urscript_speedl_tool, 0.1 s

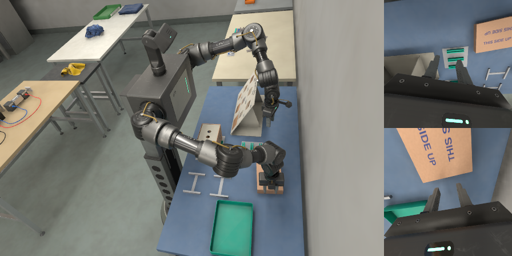R 192 1154 697, 0 100 0, 99 0 -15, 40. L 254 1005 1023, 0 100 1, -54 1 -84, 40. Base. Camera 1222, -12 69 72, 99 17 0

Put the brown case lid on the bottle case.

speedl(in_tool([0.000, 0.000, 0.000, 0.00, 0.00, 0.00]), a=5) # right
rq_move(162) # right
speedl(in_tool([0.067, 0.104, 0.152, -0.01, -0.02, 1.36]), a=5) # left
rq_move(162) # left
set_base([0.000, 0.000, 0.00])
